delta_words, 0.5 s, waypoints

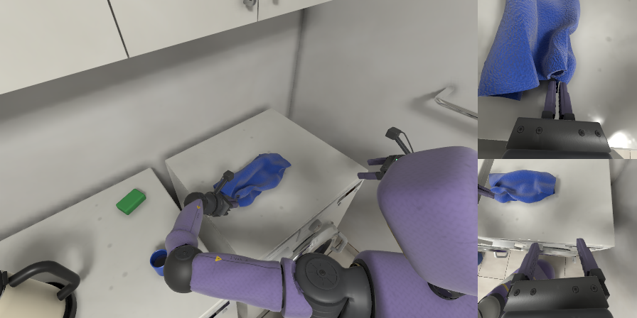R 364 536 470, -56 64 52, 68 0 74, 60. L -35 681 454, 56 69 46, 63 0 -77, 5. Camera 707, -2 72 70, 100 3 0

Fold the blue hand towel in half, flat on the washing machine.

R up 1 near 1 L right 47 up 103 near 21 tipaway 2 ccw 11 tipright 2 close 5
